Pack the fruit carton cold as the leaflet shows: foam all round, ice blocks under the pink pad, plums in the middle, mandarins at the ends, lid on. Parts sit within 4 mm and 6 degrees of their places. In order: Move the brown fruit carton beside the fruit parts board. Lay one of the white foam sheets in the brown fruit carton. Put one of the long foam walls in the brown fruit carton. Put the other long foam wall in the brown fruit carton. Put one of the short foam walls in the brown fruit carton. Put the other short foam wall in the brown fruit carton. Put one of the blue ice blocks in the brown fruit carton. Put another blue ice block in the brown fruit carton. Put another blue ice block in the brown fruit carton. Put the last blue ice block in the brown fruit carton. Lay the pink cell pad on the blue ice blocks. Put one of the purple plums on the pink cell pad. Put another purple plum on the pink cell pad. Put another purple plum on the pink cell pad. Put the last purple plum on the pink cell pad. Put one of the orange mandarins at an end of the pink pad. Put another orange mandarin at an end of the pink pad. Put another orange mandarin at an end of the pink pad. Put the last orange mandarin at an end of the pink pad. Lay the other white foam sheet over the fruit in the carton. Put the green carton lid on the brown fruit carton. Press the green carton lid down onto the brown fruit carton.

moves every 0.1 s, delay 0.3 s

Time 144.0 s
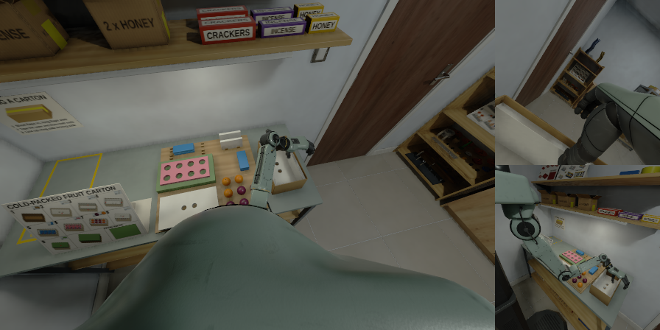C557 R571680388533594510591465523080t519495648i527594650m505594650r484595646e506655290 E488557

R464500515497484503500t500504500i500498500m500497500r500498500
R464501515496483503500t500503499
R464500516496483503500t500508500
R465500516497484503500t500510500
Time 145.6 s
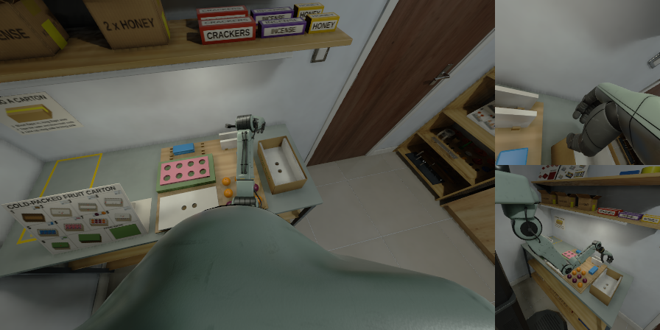C557 R508673415507599509532489594027t520534647i527579649m505582649r484586645e497651298 E488557

R463507522497483503500t500499500
R463509524497484502500
R464512525497485501500
R466514525498486501500
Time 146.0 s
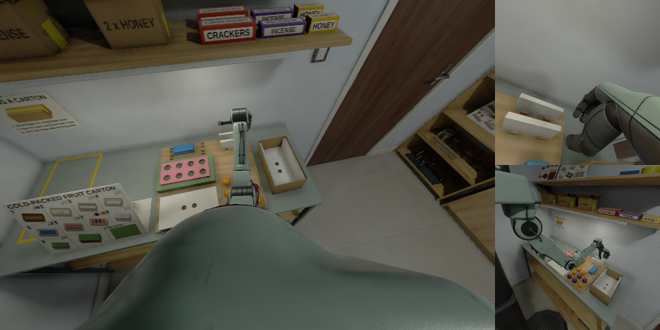C557 R491675423501600505507495600038t520527649i527585650m505585650r484586645e495646306 E488557

R472518522499489501500
R480522517499492501500
R489523510500496500500
R495521504501498500500
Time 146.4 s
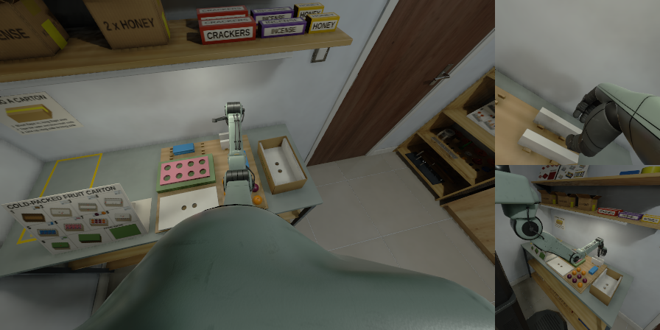C557 R475680434500600500485500599038t520527649i527585650m505585650r484586645e491636317 E488557

R499519501
R501517501
R501514500
R501512500
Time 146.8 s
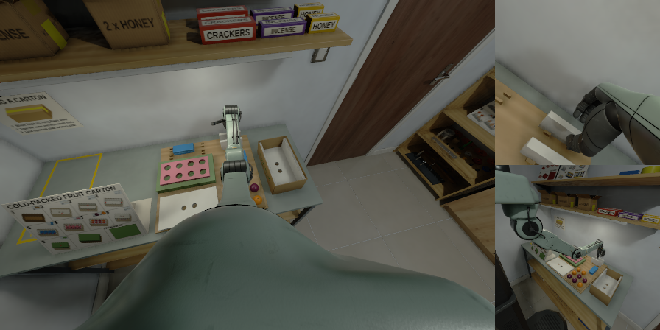C557 R470690438500600498478501598038t520527649i527585650m505585650r484586645e489629323 E488557

R501507500
R500502500
hold
hold
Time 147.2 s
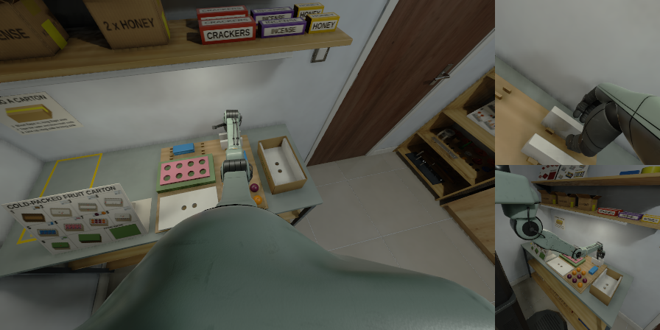C557 R470696438499600499479501598038t520527649i527585650m505585650r484586645e489628324 E488557

Rt500501500i500499500m500498500r500498500
Rt500505500i500496500m500495500r500495500
Rt500508500i500492500m500492500r500492500
Rt500510500i500490500m500490500r500490500
Rt500510500i500490500m500494500r500495500
Rt500503500i500495500m500494500r500495500
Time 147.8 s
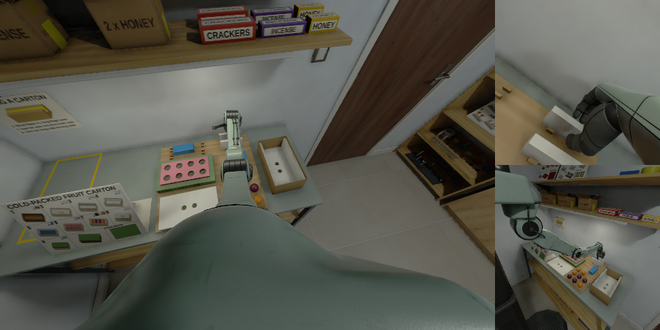C557 R470696438499600499479501598033t520530649i527582650m505582650r484582646e489628324 E488557

Rt500503500i500496500r500496500
Rt500505498i500497499m500497499
Rt501514496i500492498m500496498r500493500
Rt502520493i500489496m500494497r500495500
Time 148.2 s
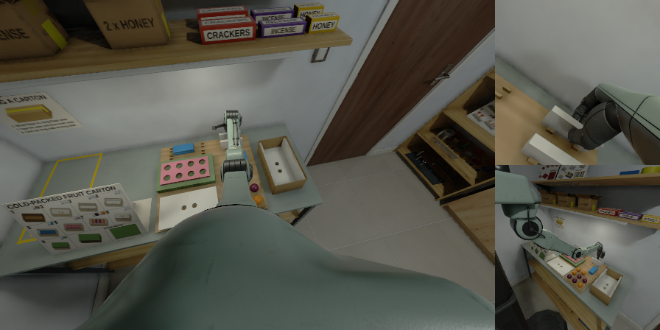C557 R470696438499600499479501598014t520539649i527572650m505573650r484574646e489628324 E488557

Rt501517494r500497499
Rt501516495r501496498
Rt501515495i499491497
Rt501514496i499492498m500496499r500497499
Rt501513496i500493498
Rt501512497m500497499r500498499
R501495499t501510497i500494498
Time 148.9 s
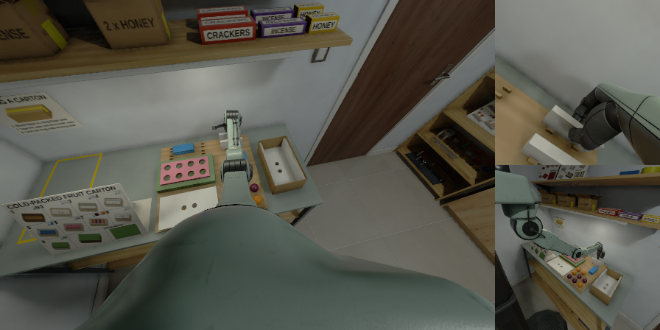C557 R470696438499600499478501598010t520541648i527570650m505570649r484570646e489628324 E488557

R501490499t500509498i500495498m501498499
R500485500t500507498i500496499
R500482500i500497499m500499499r500499500
R500477500t500506498
R500473500m500499500
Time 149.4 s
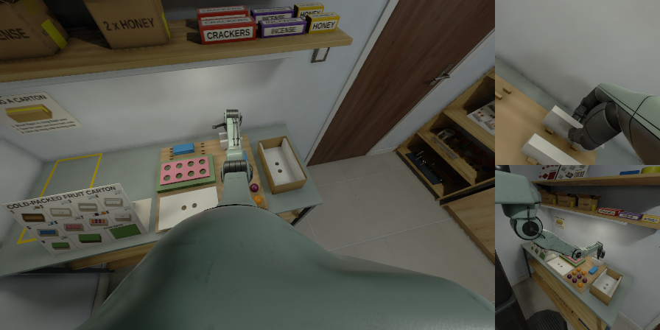C557 R471694438499600499478501598010t520541648i527570650m505570650r484570645e489629323 E488557

R500466500r500498499
R501461498t500508497i500495498m500498499
R510461494499500500500t500509498
R521466490i500494498m500498499
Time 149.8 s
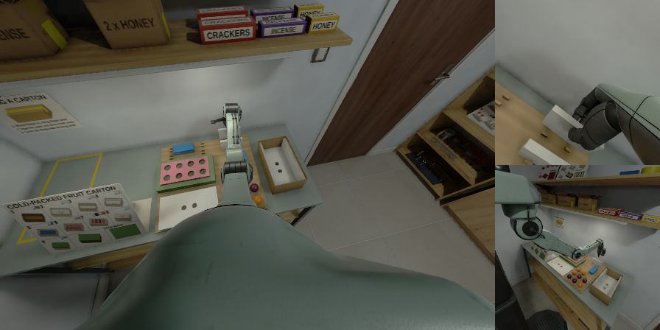C557 R471684438499600499479500598011t520540648i527571650m505571649r484570646e489630323 E488557

R534478486499499500500t500513496i499492497m500497499
R543491482499498500500
R547499480499498500500t500512496i499493498
R547500479499498500500t500511497i500493498
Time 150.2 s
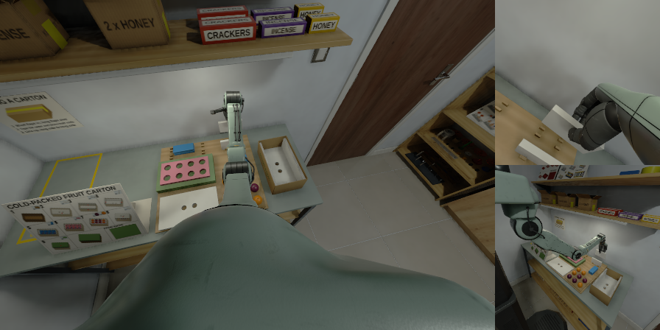C557 R475668435500600499479501598011t520541648i528571650m505570649r483569645e492631322 E488557

R547499478499498500500t500510497
R549498478m501498499
R549498479499498500500
R547499480t499509498i500493498
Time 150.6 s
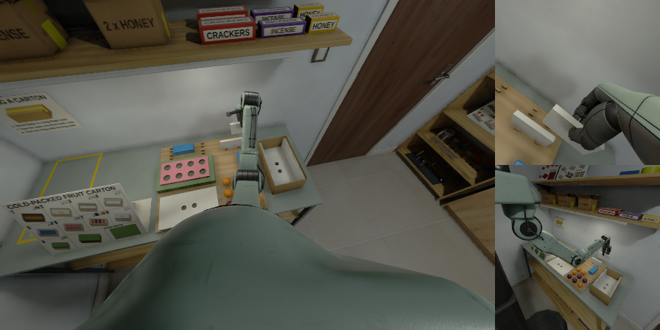C557 R494665427500600499476501597010t520541648i527571650m505570649r483569645e501637317 E488557

R547500480499498500500
R547500479499498500500
R545498480t499509497i500494498m500499500
R541498482499499500500t499508498i500496499
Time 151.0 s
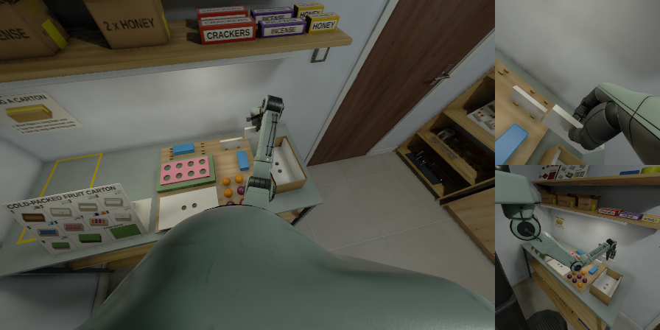C557 R515664417500600499473501596010t520541648i527571650m506570649r483569645e510640311 E488557

R532504486t499506498
R522512491499499500500r501499500
R511517495t499505499m500499500
R504517498i500496499
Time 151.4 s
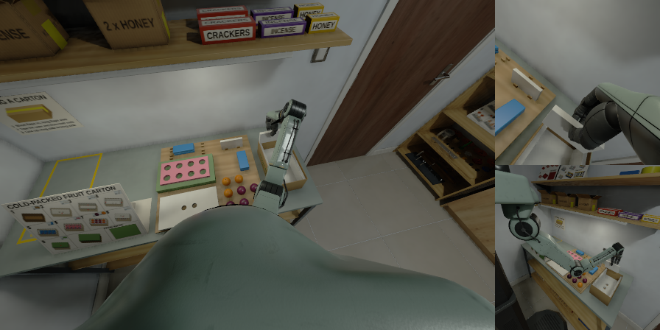C557 R534663409499600499471501596011t520541648i527571650m506571650r483569645e520642307 E488557

R500514500t499505499
R500511500t499504499i500498499
R500507500t499503499m500501500
Rt499502499i500499499r500499500
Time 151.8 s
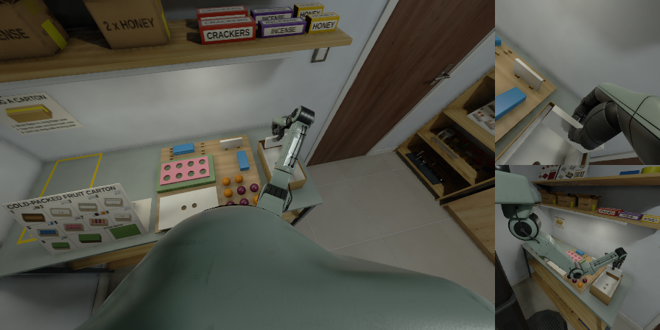C557 R541670406499600498470502595011t520540649i527571650m506571650r484569646e522643304 E488557

hold
Rt500504498i499497499m500498499
Rt500508498i499495499r500498499
R499500500t500512496i499493498m500496498
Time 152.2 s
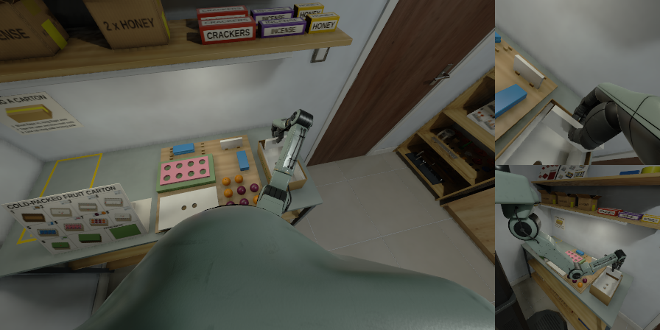C557 R541673406499600498470502595012t520540649i528571650m506571650r484569646e522643304 E488557

R499501500499501499500t501515495i500491497r500497499
R498501501498502499500t501514496r500498499
R498501501
R499502501499501499500
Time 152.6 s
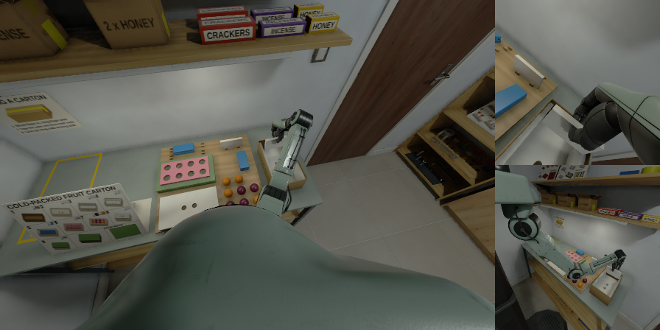C557 R541673406499600498470502595011t520541648i527571650m505570649r484569645e522644304 E488557

R499503500499501499500t500512496i500492497
R500503500499501499500r500499500
R500504500t500511497i500493498
R500504500
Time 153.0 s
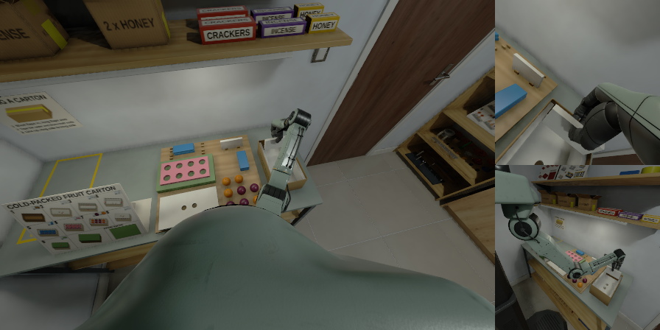C557 R540674406501600496472504596010t520541648i527571650m505570649r484568645e521643304 E488557

R500504499t500512497r500498499
R500503499
R500501500t500510497m500498499
Ri499494498
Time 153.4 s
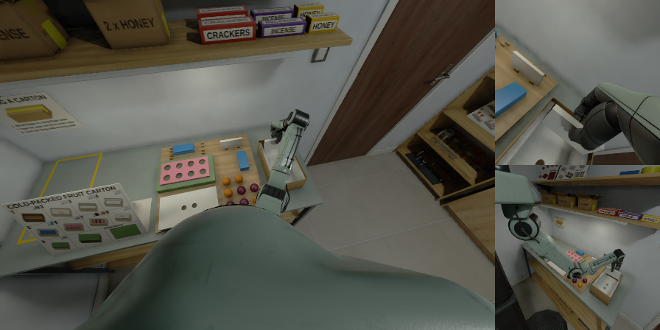C557 R540676406501600495473506596010t520541648i527571650m505570649r484569646e520643304 E488557

Rt500508498m500498500r500499500
Rt500507498m500499500
hold
R500500500501499501500t500506498i500495498
